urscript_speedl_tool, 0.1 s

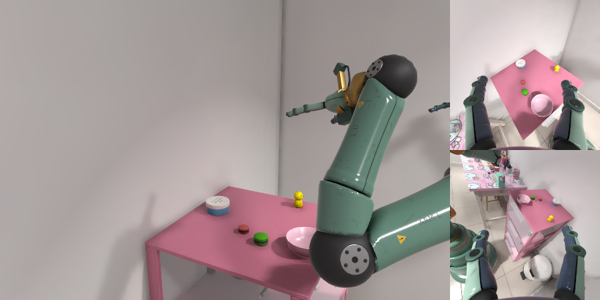R 542 183 860, -83 42 -37, -51 -31 80, 83, tips 0 -50 96, 0 49 97. L 160 132 652, -42 46 78, 91 22 36, 83, tips 0 50 96, 0 -49 97. Camera 436, -1 28 96, 100 2 0

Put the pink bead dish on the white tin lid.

speedl(in_tool([0.000, 0.000, 0.000, 0.00, 0.00, 0.00]), a=5) # right
rq_move(0) # right
set_thumb([0.000, 0.000, 0.000]) # right
set_index([0.000, 0.000, 0.000]) # right
speedl(in_tool([0.000, 0.000, 0.004, 0.00, 0.00, 0.00]), a=5) # left
rq_move(0) # left
set_thumb([0.000, 0.000, 0.000]) # left
set_index([0.000, 0.000, 0.000]) # left
